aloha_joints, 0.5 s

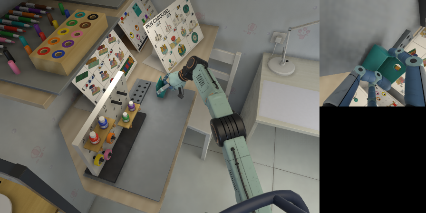R joints 47 45 44 45 66 -70, 604 -428 42, 60 14 -79, 77 17 61, 70, tips 0 28 99, 46 23 148, -45 22 148. Torso joints 117. Camera 155 263 938, 36 -51 -78, -84 -53 -4
[0.812, 0.790, 0.774, 0.781, 1.149, -1.227, 0.49, 0.000, 0.028, 0.099, 0.046, 0.023, 0.148, -0.045, 0.022, 0.148, 0.117]

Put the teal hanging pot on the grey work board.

[0.811, 0.791, 0.786, 0.784, 1.140, -1.236, 0.63, 0.000, 0.029, 0.102, 0.059, 0.031, 0.147, -0.060, 0.031, 0.147, 0.117]
